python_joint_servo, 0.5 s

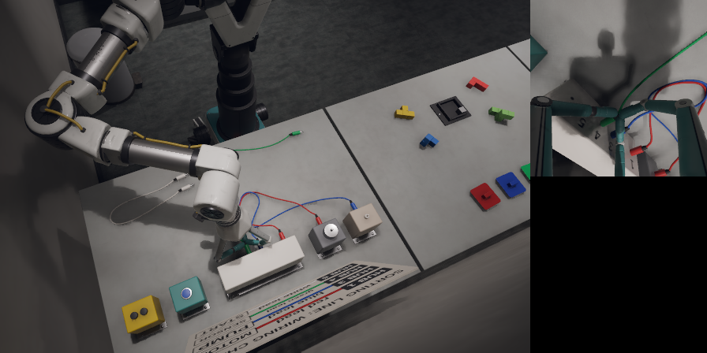R joints 79 58 -81 112 77 -76 -57, 617 -247 13, 18 15 -97, -36 93 8, 2, tips 0 -8 166, 5 5 165, -4 5 166. Torso joints 280. Base. Camera 815 -342 910, -36 23 -90, 45 89 5
arm.servo_j([1.382, 1.009, -1.412, 1.946, 1.343, -1.326, -0.996])
arm.gripper.move(0.002)
arm.move_thumb(0.000, -0.008, 0.166)
arm.move_index(0.005, 0.005, 0.165)
arm.move_middle(-0.004, 0.005, 0.166)
torso.move(0.280)
base.move(0.000, 0.000, 0.000)

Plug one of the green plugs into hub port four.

arm.servo_j([1.381, 0.999, -1.414, 1.928, 1.322, -1.309, -1.058])
arm.gripper.move(0.000)
arm.move_thumb(0.000, 0.003, 0.160)
arm.move_index(-0.007, -0.004, 0.158)
arm.move_middle(0.007, -0.004, 0.158)
